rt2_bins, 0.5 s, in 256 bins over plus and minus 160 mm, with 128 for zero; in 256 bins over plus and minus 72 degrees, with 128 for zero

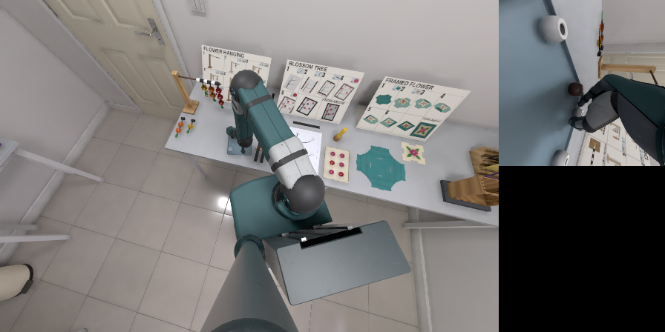R 588 107 19, 58 -39 -72, 55 83 0, 15, tips 15 25 124, 15 68 126, 6 43 74. Base. Camera -5 161 915, 35 -8 -93, -22 -97 0

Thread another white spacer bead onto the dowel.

0 115 137 145 128 128 131 213 128 128 128 128 128 128 128 128 128 128 128 128
